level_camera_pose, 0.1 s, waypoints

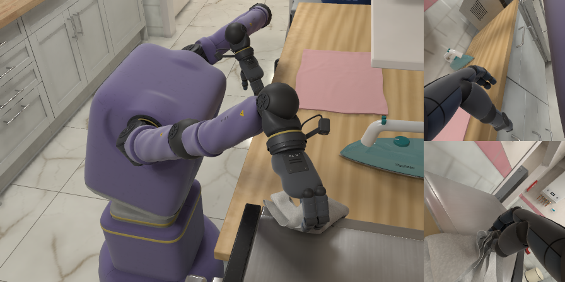R 126 552 497, 5 96 -28, 14 -29 -95, 0, tips 17 35 103, 26 48 105, 7 48 105. L 88 784 1287, 9 99 6, -47 -1 88, 75, tips 17 5 106, 26 -86 107, 7 -86 107. Camera 1730, -4 61 79, 100 6 0
R532638374505596472514471405000t500500500i500500500m500500500 L522696572509599506453499588075t500500500i500500500m500500500

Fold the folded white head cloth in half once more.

R528639363506594465513465407000t502508497i500494497m500498499 L522696571508599506453498588075i500501500m500501500
